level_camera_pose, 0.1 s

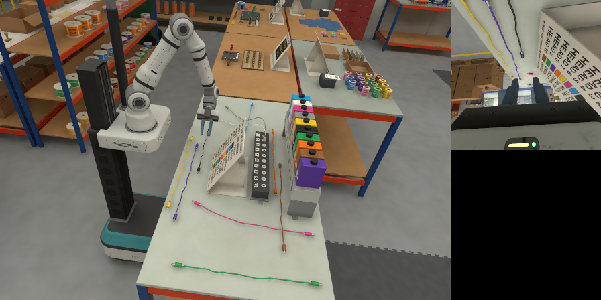R -42 910 1278, -8 68 -73, 99 0 -11, 27. Base. Camera 1066, 4 62 78, 100 -7 0
R489727569492568427599500489027 B500500500

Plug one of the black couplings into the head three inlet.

R484732560491562422599500489027
